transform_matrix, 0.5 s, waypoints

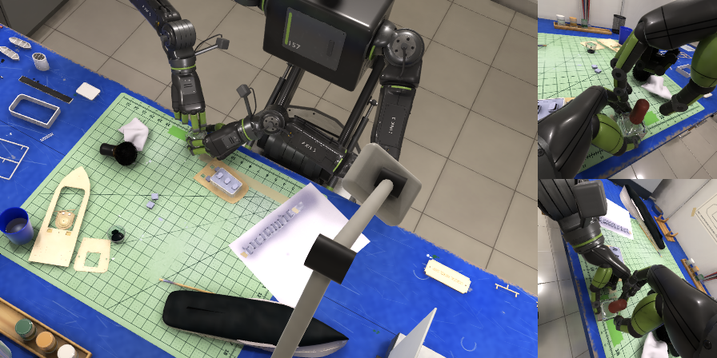R 398 -167 853, 0 0 -100, 73 68 0, 44, tips 15 17 124, 24 76 125, 6 76 125, -10 41 66, -22 39 59. L 401 -160 785, -13 -75 -64, -98 18 0, 36, tips 15 -21 125, 23 -71 125, 6 -72 126, -10 -43 56, -22 -42 51. Camera 1150 333 2110, -48 -18 -86, -48 88 8
right matrix: -0.683 0.731 0.002 0.398 0.731 0.683 0.001 -0.167 0.000 0.002 -1.000 0.853; gripper: 0.044; thumb: 0.015 0.017 0.124; index: 0.024 0.076 0.125; middle: 0.006 0.076 0.125; ring: -0.010 0.041 0.066; little: -0.022 0.039 0.059
left matrix: -0.115 -0.985 -0.133 0.401 -0.635 0.175 -0.753 -0.160 0.764 -0.002 -0.645 0.785; gripper: 0.036; thumb: 0.015 -0.021 0.125; index: 0.023 -0.071 0.125; middle: 0.006 -0.072 0.126; ring: -0.010 -0.043 0.056; little: -0.022 -0.042 0.051

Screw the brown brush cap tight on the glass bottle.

right matrix: -0.683 0.731 0.002 0.399 0.731 0.683 0.000 -0.176 -0.001 0.002 -1.000 0.896; gripper: 0.054; thumb: 0.015 0.013 0.124; index: 0.024 0.081 0.125; middle: 0.006 0.081 0.125; ring: -0.010 0.040 0.065; little: -0.022 0.040 0.059
left matrix: -0.114 -0.984 -0.133 0.401 -0.635 0.175 -0.752 -0.160 0.764 -0.001 -0.645 0.785; gripper: 0.021; thumb: 0.017 -0.043 0.120; index: 0.022 -0.061 0.123; middle: 0.006 -0.062 0.123; little: -0.021 -0.042 0.051
